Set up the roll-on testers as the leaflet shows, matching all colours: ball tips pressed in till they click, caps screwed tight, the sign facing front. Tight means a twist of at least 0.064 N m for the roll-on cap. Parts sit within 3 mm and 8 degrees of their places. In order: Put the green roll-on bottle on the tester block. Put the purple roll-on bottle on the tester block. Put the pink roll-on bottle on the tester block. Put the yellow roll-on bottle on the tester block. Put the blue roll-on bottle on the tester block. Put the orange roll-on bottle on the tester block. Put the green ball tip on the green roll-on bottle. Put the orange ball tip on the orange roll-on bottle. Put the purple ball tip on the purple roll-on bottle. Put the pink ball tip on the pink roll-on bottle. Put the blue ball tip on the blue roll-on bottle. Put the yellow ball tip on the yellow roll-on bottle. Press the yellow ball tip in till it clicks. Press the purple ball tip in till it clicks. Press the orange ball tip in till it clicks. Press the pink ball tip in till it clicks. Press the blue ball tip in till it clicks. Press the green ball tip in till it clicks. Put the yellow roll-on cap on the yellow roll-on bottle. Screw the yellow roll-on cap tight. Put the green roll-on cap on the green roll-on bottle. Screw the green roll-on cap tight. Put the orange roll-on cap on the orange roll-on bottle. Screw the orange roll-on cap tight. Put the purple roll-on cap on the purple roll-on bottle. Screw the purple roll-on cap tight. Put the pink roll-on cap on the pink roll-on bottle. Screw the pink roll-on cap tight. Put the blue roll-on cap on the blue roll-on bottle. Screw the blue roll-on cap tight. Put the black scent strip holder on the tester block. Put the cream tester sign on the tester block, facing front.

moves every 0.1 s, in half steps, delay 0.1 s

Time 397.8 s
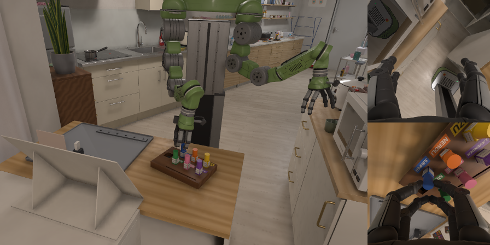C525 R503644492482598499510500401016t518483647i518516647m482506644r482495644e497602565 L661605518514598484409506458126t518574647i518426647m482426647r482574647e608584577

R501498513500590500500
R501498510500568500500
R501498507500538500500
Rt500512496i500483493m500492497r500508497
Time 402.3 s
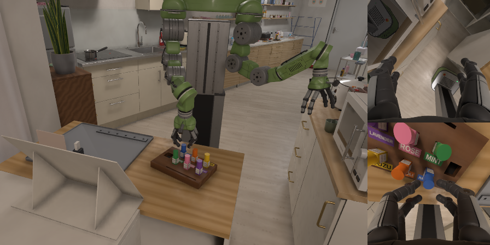C525 R509643496503598517402500519031t518476647i518524647m482524647r482477647e495585562 L661605518514598484409506458126t518574647i518426647m482426647r482574647e608584577

Rt500506500i500494500m500495500r500505500
Rt500506500i500494500m500495500r500505500
Rt500506500i500493500m500495500r500505500
Rt500501499i500498499m500495500r500505500
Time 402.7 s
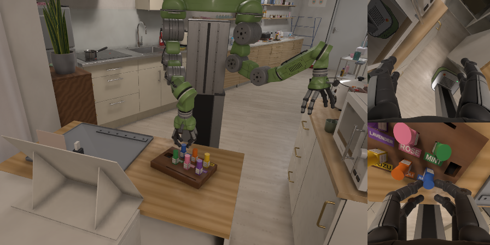C525 R509643496503598517402500520020t518482647i518518647m482519647r482482647e495585562 L661605518514598485409506458126t518574647i518426647m482426647r482574647e608584577

Rm500495500r500505500
Rm500495500r500505500
Rt500503499i500496498m500499499r500501499
Rt500510497i500486496m500491496r500510496
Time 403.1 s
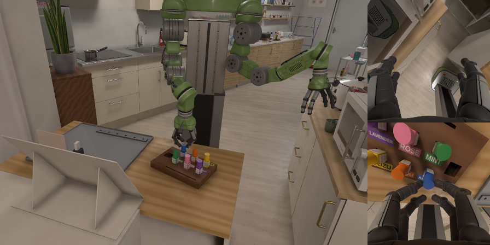C525 R508643496503598517402499520020t518482647i518518647m482513647r482488647e495585562 L661605518514598484409506458126t518574647i518426647m482426647r482574647e608584577

R499498501500502500500t500516494i500477491m500482491r500518491
R500498503500516500500t500520491i500472487m500478488r500522488
R501498501500532500500m500482490
R506500500500554500500i500472487
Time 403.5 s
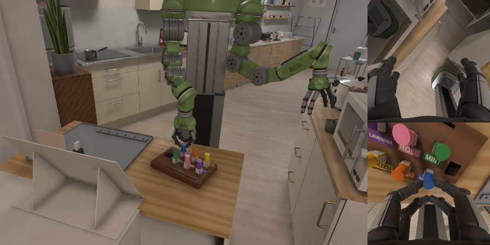C525 R509643496504598517403499525016t518484647i518516647m482506643r482495643e495585562 L661605518514598484409506458126t518574647i518426647m482426647r482574647e608584577

R507500496499576499500m500483491r500517491
R509500495499594499500
R506500492500606500500
R505498490500610500500
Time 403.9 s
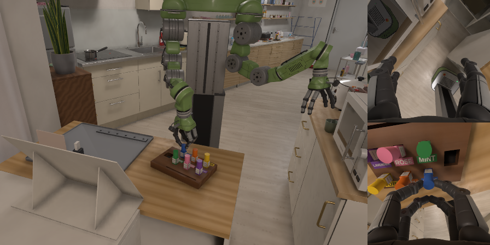C525 R511644495512598512430500571016t518484646i518516647m482506643r482495643e493590564 L661605518514598485409506458126t518574647i518426647m482426647r482574647e608584577

R504498489500612500500
R499500487500612500500
R497500487500612500500
R495500488500612500500
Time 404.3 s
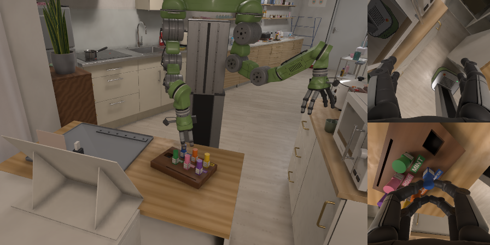C525 R512644492517599499506500600016t518484646i518516647m482506643r482495643e493598567 L661605518514598484409506458126t518574647i518426647m482426647r482574647e608584577

R491498490500612500500
R488498492499612499500
R486500493499612499500
R486500496500612500500
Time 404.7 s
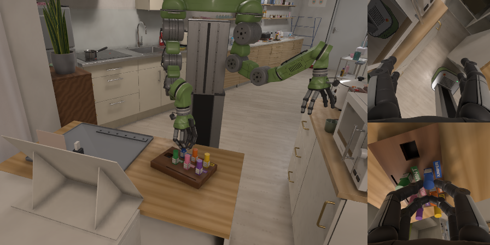C525 R510644489511598486579499561016t518484646i518516647m482506643r482495643e493603571 L661605518514598485409506458126t518574647i518426647m482426647r482574647e608584577

R485498498500612500500
R484498500500612500500
R484500506501612501500
R484500509500612500500
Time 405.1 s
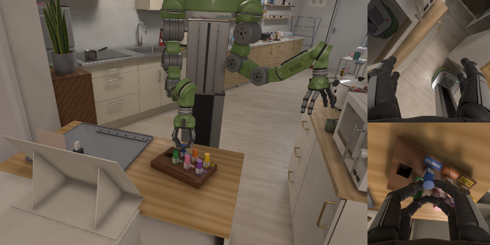C525 R507644488497598483598499481016t518484646i518516647m482506643r482495643e495605571 L661605518514598484409506458126t518574647i518426647m482426647r482574647e608584577

R488500511500612500500
R491500514500612500500
R491498514500610500500
R494498514500598500500
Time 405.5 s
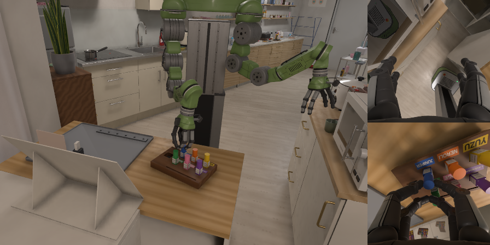C525 R504644490485598491550499414016t518484646i518516647m482506643r482495643e497604568 L661605518514598484409506458126t518574647i518426647m482426647r482574647e608584577

R495498512500584500500
R496500511500568500500
R498498510500554500500
R498498507500544500500
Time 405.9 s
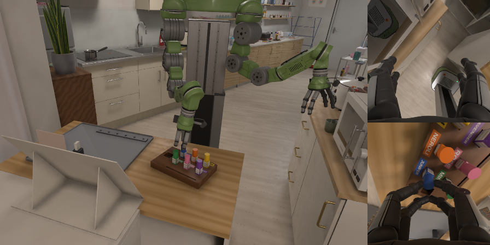C525 R503644492483598501488499401016t517484646i518516647m482506643r482495643e498603564 L662605518514598484409506458126t518574647i518426647m482426647r482574647e608584577

R497498505500534500500
R498498504500520500500
hold
hold
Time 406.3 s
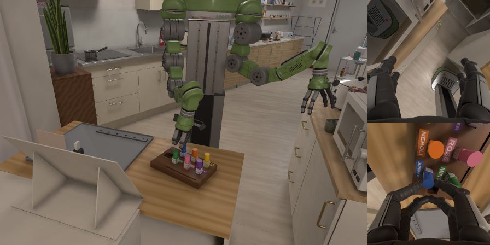C525 R503644494483598506464499407015t517484646i518516647m482506643r482495643e498602563 L661605519514598484409506458126t518574647i518426647m482426647r482574647e608584577

Rt501515494i499479491m500487493r500513493
Rt501505498i500493497m500495498r500505498
Rt500499500i500501500m500501500r500499500
Rt500499500i500501500m500501500r500499500
Rt500498500i500502500m500502500r500498500
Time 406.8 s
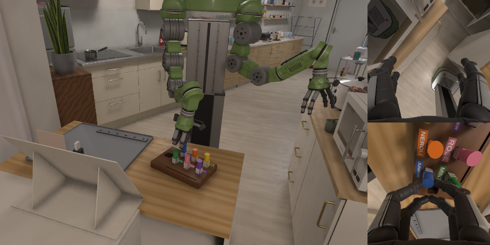C525 R503644493483598506464499407017t517483647i518516647m482507644r482494644e498602563 L661605518514598484409506458126t518574647i518426647m482426647r482574647e608584577

Rt500498500i500502500m500502500r500498500
Rt500494500i500505500m500508501r500492501
Rt501490500i500510500m500516502r500483502
Rt501487500i500513500m500520502r500479502
